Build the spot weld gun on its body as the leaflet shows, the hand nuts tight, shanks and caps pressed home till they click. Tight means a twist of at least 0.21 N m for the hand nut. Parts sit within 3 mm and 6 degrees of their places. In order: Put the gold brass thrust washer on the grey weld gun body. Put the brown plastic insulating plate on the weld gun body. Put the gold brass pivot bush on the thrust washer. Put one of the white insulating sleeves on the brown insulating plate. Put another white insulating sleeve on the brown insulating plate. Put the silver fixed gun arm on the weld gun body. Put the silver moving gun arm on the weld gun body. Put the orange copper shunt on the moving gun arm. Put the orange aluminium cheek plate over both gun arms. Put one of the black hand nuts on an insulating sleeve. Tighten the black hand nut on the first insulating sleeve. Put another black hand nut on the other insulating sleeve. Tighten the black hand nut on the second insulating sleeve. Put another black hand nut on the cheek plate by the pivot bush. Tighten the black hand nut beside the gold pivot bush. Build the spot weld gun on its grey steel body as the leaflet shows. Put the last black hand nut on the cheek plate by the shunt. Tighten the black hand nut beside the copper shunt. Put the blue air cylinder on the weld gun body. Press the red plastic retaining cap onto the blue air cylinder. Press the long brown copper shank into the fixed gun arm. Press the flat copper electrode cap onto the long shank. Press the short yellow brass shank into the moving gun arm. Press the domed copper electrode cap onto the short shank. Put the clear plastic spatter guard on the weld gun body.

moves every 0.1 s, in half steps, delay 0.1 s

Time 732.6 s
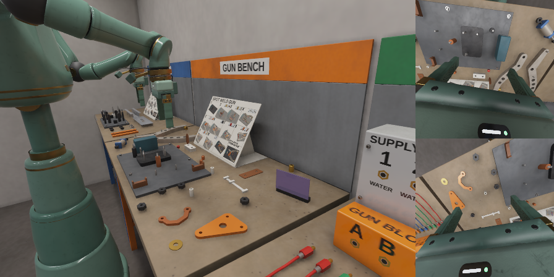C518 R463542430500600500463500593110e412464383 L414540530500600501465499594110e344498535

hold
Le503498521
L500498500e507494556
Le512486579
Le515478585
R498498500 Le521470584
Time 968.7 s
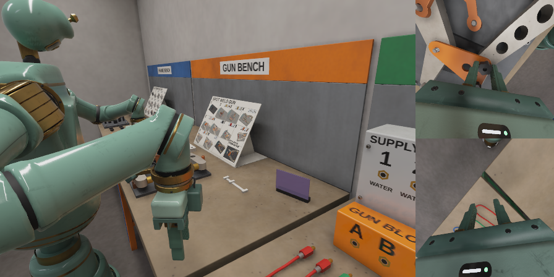C518 R481580340499600500509500600039e432528287 L417592503499600500421499439026e354551537

L498498500500500500500
hold
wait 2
L500498498500500500515
L500498498500500500512
L498500500
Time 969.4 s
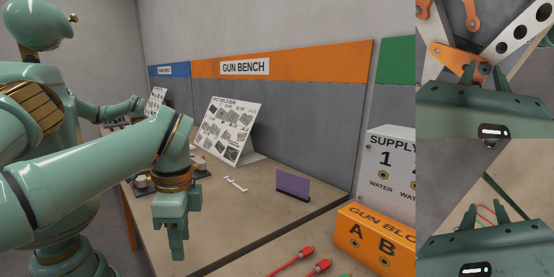C518 R481580340499600500509500600039e432528287 L417592503499600500420499440038e355551537

hold
hold
L500498500
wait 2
L498474498
L501450494498498500513
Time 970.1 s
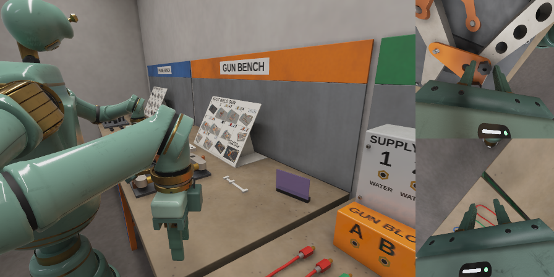C518 R481580340499600500509500600039e432528287 L416592503499600500420499440038e354551537

L512448474498480500500
L524462451500460500500
L529480444500444502500
L528494448500432502500
L524500453500428500500
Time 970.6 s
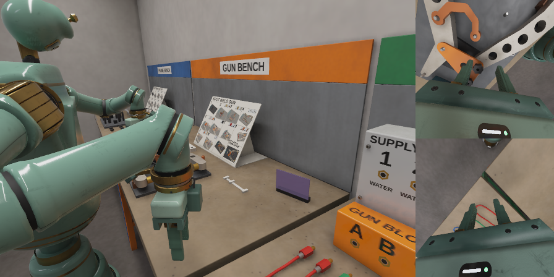C518 R481580340499600500509500600039e432528287 L422582493499600499444498417051e370542539

L521502455500428498500
L522504453498428498500
L522504453498428500500e547496483
L522504453500428500500
L521506455500428500500
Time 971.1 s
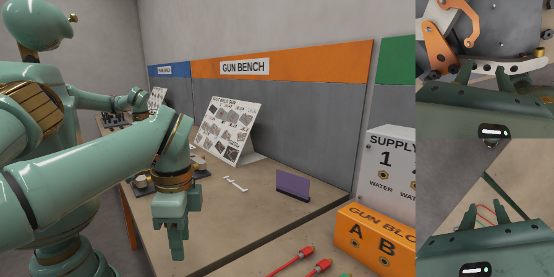C518 R481580340499600500509500600039e432528287 L427583482500600499501499400051e381540536

L521506455500428500500
L519506454498428500500
L521506455500428498500
L521508455500430498500e543494472
L522508453500430500500
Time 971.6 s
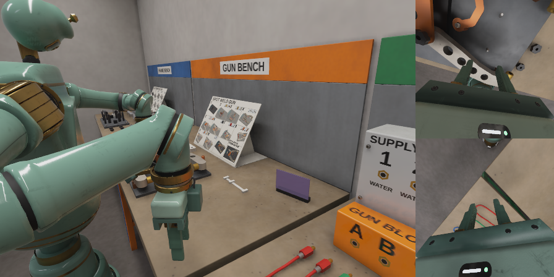C518 R481580340499600500509500600039e432528287 L434585469501600500568499427051e396535528

L522508453498428500500
L523506455498428498500
L523506457500428498500
L521508457500428500500e538490463
L519510454498428500500e534496465
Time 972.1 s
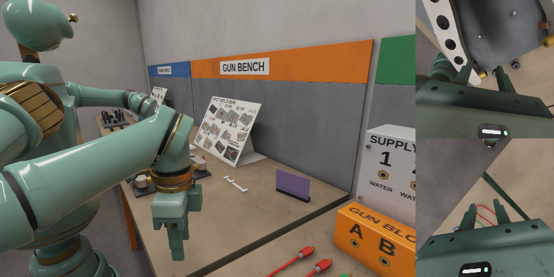C518 R481580340499600500509500600039e432528287 L441587457502600500599499485051e408532519

L521512457498428500500e532494465
L523512459500430500500e532492463
L524518453500432500500
L524524447498438498500
L521530459498458498500
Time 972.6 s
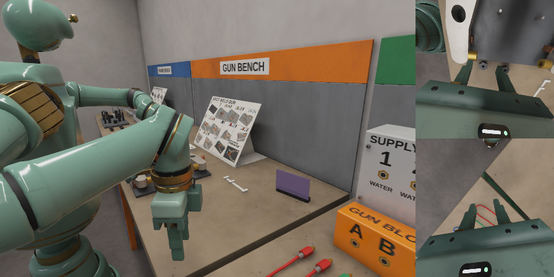C518 R481580340499600500509500600039e432529287 L446591446501600501590499543051e415530511

L512536476500480500500
L504538490
L500534498
L498520500
hold
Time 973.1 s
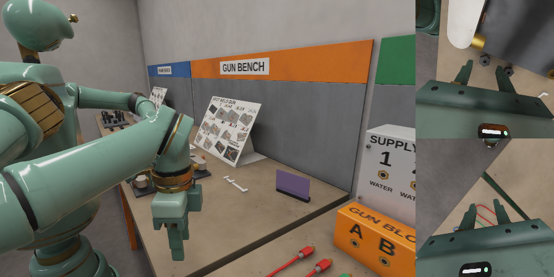C518 R481580340499600500509500600039e432529287 L449601440501600501579499561051e418536504

hold
hold
hold
L500512502498500500500
L498526502498498500500
L498532502
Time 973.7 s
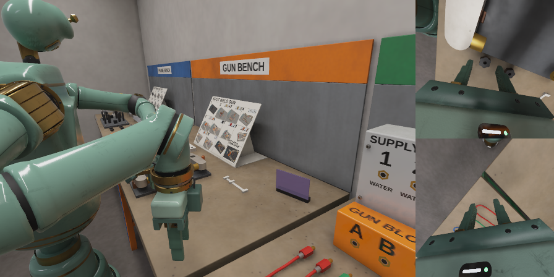C518 R481580340499600500509500600039e432529287 L449602440501600500580499560051e417537504

L500528500
L500522500
L498512500
L498506500
hold
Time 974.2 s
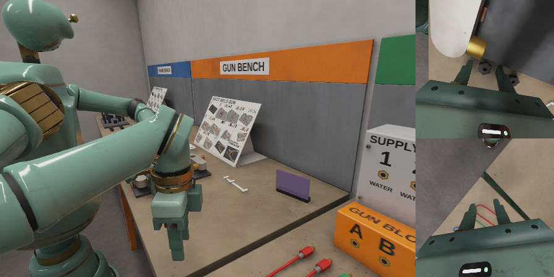C518 R481580340499600500509500600039e432529287 L449609440501600500579499561051e416542504

hold
L500498500500500500460
L500498500500500500460
L500498500500500500460
L500500500500500500472
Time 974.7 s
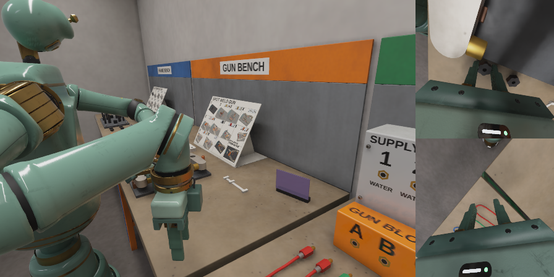C518 R481580340499600500509500600039e432529287 L449609440501600500579499561027e416542504

hold
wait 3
L499474504
L502448512500494500500
L508442538500474500500
L514452563500452500500e481462546
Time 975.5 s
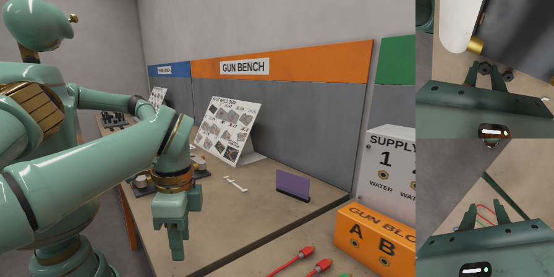C518 R481580340499600500509500600039e432529287 L450601444502600500574499567027e416535507

L515464573500438500500e474468549
L513474571500432502500
L514478567500428502500
L514478565502428500500
L510478564502428500500
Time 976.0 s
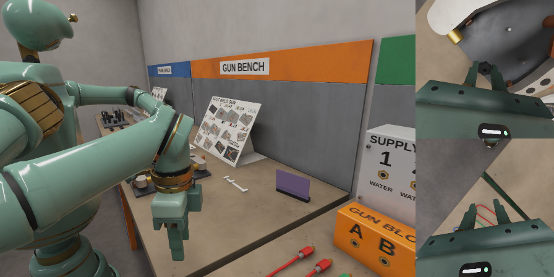C518 R481580340499600500509500600039e432528287 L453593462501600501520499598027e409526519

L506478566500428500500
L502480567500430500500
L497480570500430502500
L491480567500428502500
L489480567500428500500
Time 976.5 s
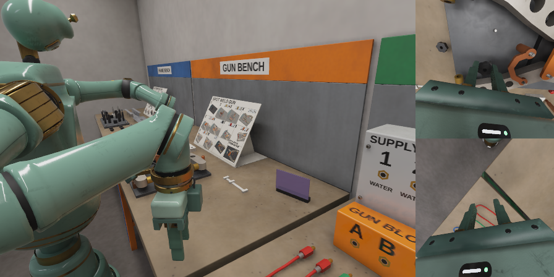C518 R481580340499600500509500600039e432528287 L453588479500600501460499592027e403520526

L486480567502430500500
L480480564500430500500e457480530
L476480563500428500500e453482529
L472480564500428500500
L468482564500430502500
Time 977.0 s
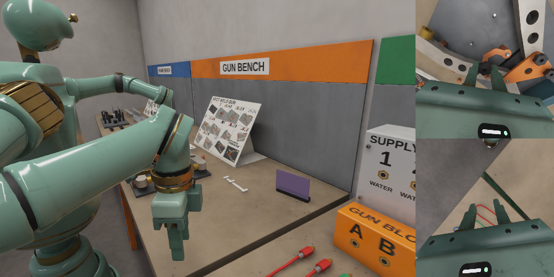C518 R481580340499600500509500600039e432528287 L447582498499600500409499541027e388512536

L466484563500430502500
L463488567502434500500
L463496571502442500500
L472514552500464500500
L483528530500486502500
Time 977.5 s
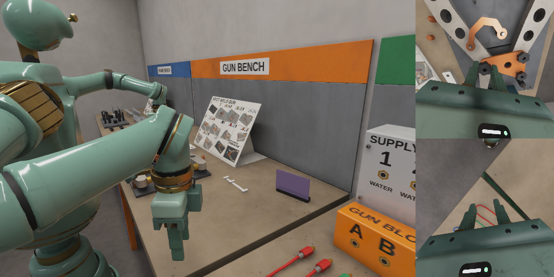C518 R481580340500600500509500600039e432528287 L438581514499600499401499488027e373510542

L494536513502496502500
L500532502
L500518498
L498506500
hold
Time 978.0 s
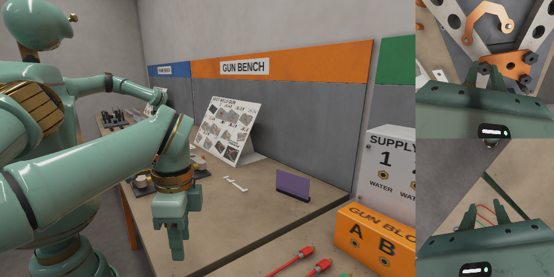C518 R481580340499600500509500600039e432528287 L438588516498600500401498486027e373513542

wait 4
L500498500
L502498500
L502500500498500498500
hold
L500504500500500500500
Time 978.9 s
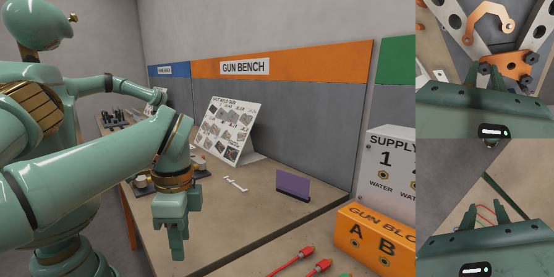C518 R481580340499600500509500600039e432528287 L438588516499600499401499486027e373513542

L500506500
L500508500
L498510500
L498500500
hold
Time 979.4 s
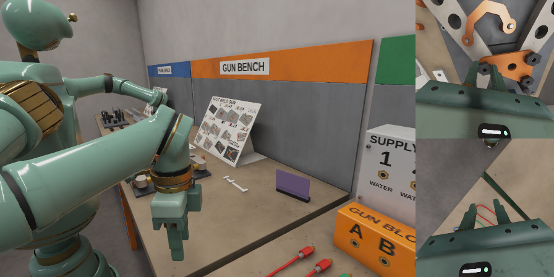C518 R481580340500600500509500600039e432528287 L438589516499600500401499486027e374513542

hold
L500498500
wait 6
L498498500
L498496502
L496496501
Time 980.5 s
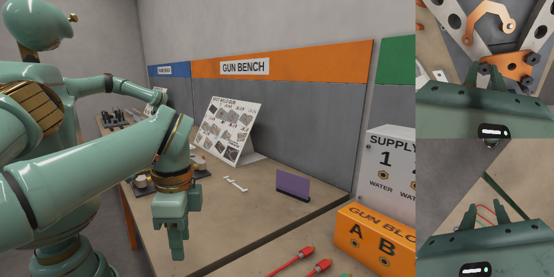C518 R481580340499600500509500600039e432528287 L438589516499600500401499486027e373513542

hold
hold
L500502500
L500506500
L498508500
L500500500
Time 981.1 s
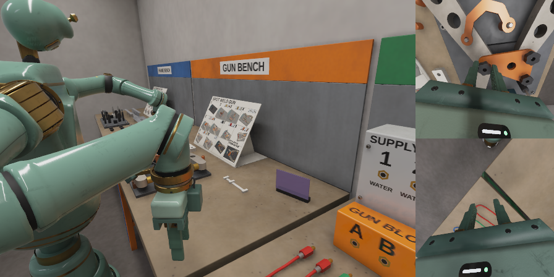C518 R481580340499600500509500600039e432528287 L438589516499600500401499486027e373514542

hold
L500500500
hold
L498500500
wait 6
L498496498
L498494498
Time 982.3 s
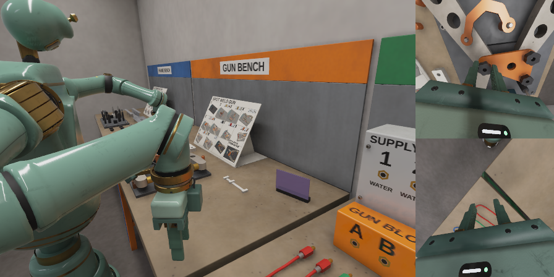C518 R481580340499600500509500600039e432528287 L438589516499600500401499486027e373513542

L500496498502500500500
hold
hold
L500500500
L500504500
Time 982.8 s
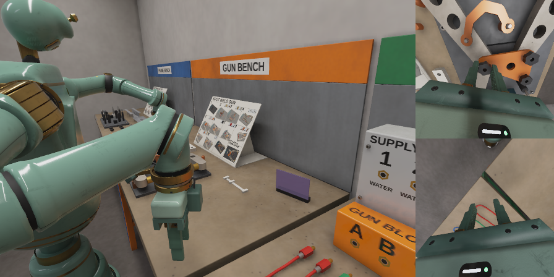C518 R481580340499600500509500600039e432528287 L438588516498600501401499486027e373513542

L500506500
L500508500
L500508500
L500508500
L500506500
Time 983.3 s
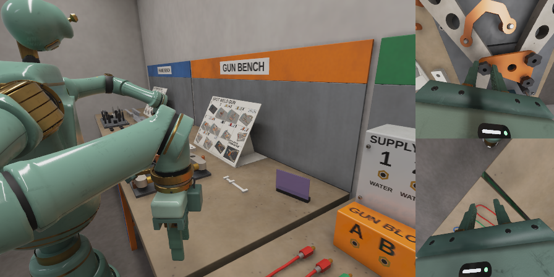C518 R481580340499600500509500600039e432528287 L438590516498600500401498486027e374514542

L500500500
hold
hold
hold
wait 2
L500500500500508500500
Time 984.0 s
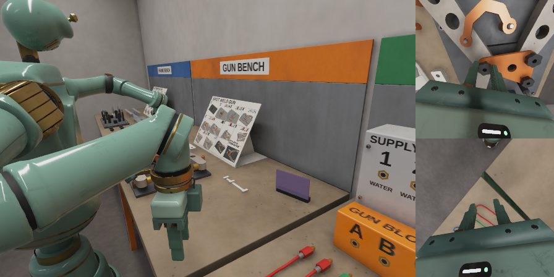C518 R481580340499600500509500600039e432528287 L438590516498600500401498486027e374514542

L500500500500550500500
L498500500500596500500
L500500500500616500500
L500500500500620500500
L500500500500620500500
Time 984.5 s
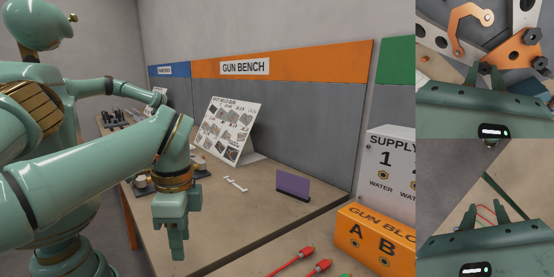C518 R481580340499600500509500600039e432528287 L438590516499600501415498553027e373518542

L500498500500620502500
L500500500500620502500
L500500500500622500500
L500500500500622500500
L500500498502620500500
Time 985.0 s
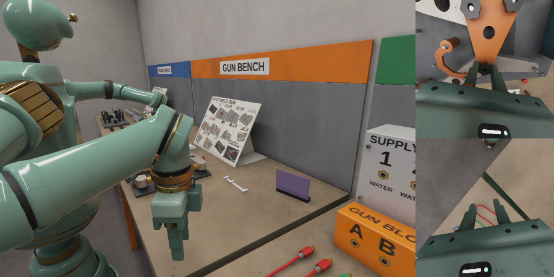C518 R481580340499600500509500600039e432528287 L438590517500600501511499599027e372523542

L500500498500620500500
L500500498500622500500
L500500498500622500500
L500500498500620500500
L500500498500620500500
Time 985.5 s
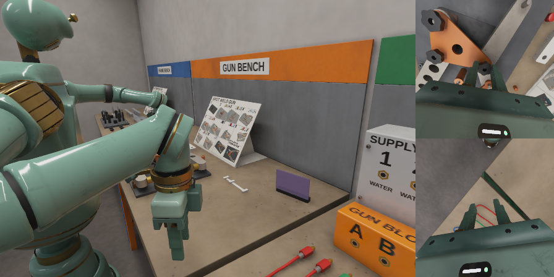C518 R481580340499600500509500600039e432528287 L438590517501600501595499533027e371527542

L500500498500620500500
L500500498500622502500
L500500498500622502500e500508498
L498500498500620500500
L498500498500620500500
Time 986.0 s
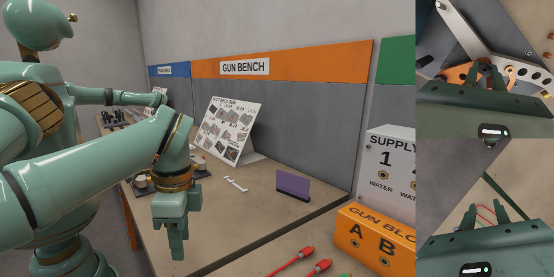C518 R481580340499600500509500600039e432528287 L439590516501600500578499437027e371530542

L498498498500620502500
L500498498500620502500
L500498498500620500500
L500498498500604500514
L500498500500522500513
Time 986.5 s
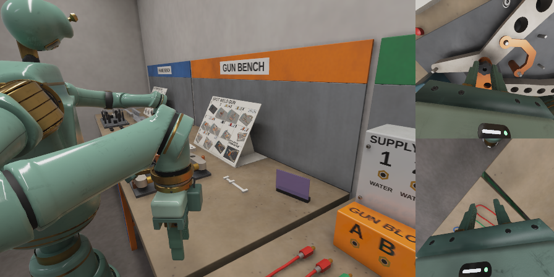C518 R481580340499600500509500600039e432528287 L438591516500600499468499405026e370535541

L498500500500432500500
L498500502500388500500
L500500502500380500500
L500500500500378500500
L500500500500378500500
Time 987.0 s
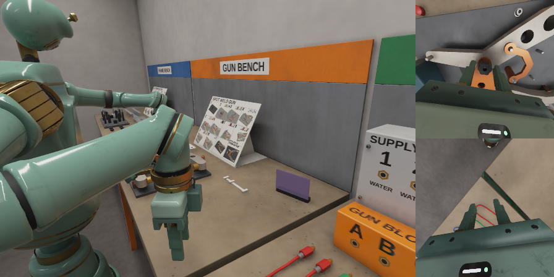C518 R481580340499600500509500600039e432528287 L438591516500600499536499407039e370532541

L498498500500380498500
L498498500500380498500
L498500500500380500500
L500500500500380500500
L500500500500380500500
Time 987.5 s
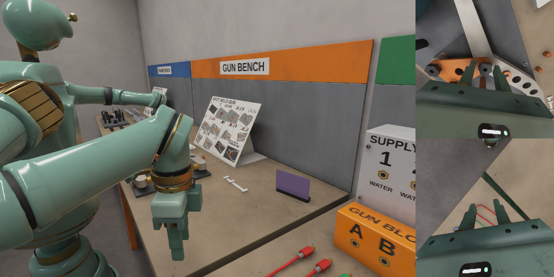C518 R481580340499600500509500600039e432528287 L438591517501600500600499492039e371528542

L500498500500378500500
L500498500500378500500
L500498500500380500500
L500500500500380500500e506478501
L500500498500378500500
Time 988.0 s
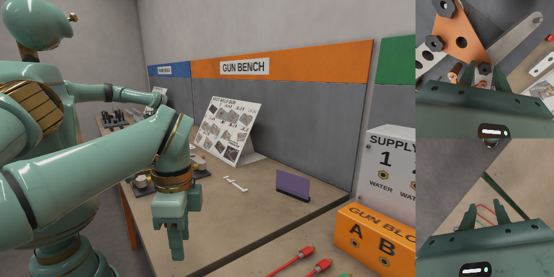C518 R481580340499600500509500600039e432528287 L438591517501600502550498587039e372523542

L500498500500380500500
L498498500500380498500
L498498500500380498500
L498500500500380500500
L500500498500378500500
